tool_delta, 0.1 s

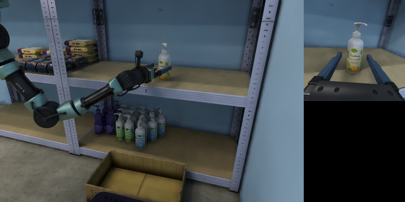R 38 229 931, 54 0 84, 84 0 -54, 80. Camera 780, 0 39 92, 100 0 0

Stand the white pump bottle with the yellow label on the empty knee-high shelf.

R506500462500500500500
